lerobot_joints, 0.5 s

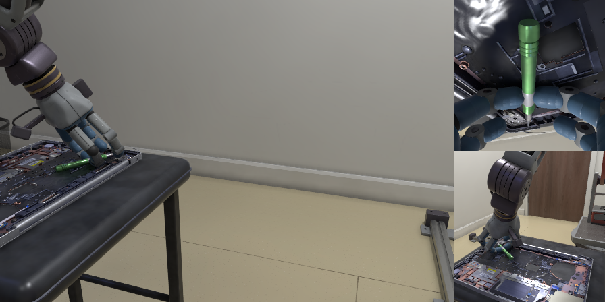R joints 22 103 38 -36 53 32, 820 -344 492, -29 -38 -88, 87 -49 -7, 6, tips 18 -11 130, 18 11 130, -18 31 140, -18 -31 140. Torso joints 436. Camera 374 237 751, 32 -89 -34, -94 -33 0
{"j1.pos": 21.7, "j2.pos": 102.9, "j3.pos": 38.5, "j4.pos": -35.7, "j5.pos": 52.8, "j6.pos": 32.5, "grip.pos": 5, "thumb_x.pos": 18.4, "thumb_y.pos": -11.4, "thumb_z.pos": 130.3, "index_x.pos": 18.4, "index_y.pos": 10.9, "index_z.pos": 130.3, "middle_x.pos": -18.4, "middle_y.pos": 31.5, "middle_z.pos": 140.0, "ring_x.pos": -18.4, "ring_y.pos": -31.0, "ring_z.pos": 139.7, "t1.pos": 435.9}

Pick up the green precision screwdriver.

{"j1.pos": 21.7, "j2.pos": 98.9, "j3.pos": 44.3, "j4.pos": -36.6, "j5.pos": 51.4, "j6.pos": 33.9, "grip.pos": 0, "thumb_x.pos": 18.4, "thumb_y.pos": -6.4, "thumb_z.pos": 127.7, "index_x.pos": 18.4, "index_y.pos": 4.2, "index_z.pos": 127.0, "middle_x.pos": -18.4, "middle_y.pos": 31.6, "middle_z.pos": 140.0, "ring_x.pos": -18.4, "ring_y.pos": -30.8, "ring_z.pos": 139.9, "t1.pos": 435.9}
